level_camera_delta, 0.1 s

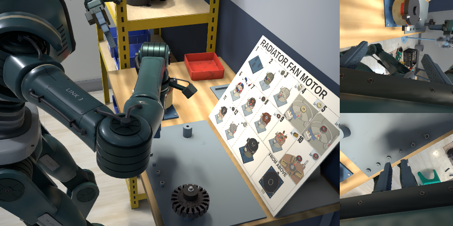R -30 592 768, 0 100 1, -5 1 -100, 19. L -202 532 1204, 41 59 -70, -5 -75 -66, 110. Base. Camera 711, 0 57 82, 100 -1 0

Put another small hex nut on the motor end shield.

R502515480499483501500 B500500500
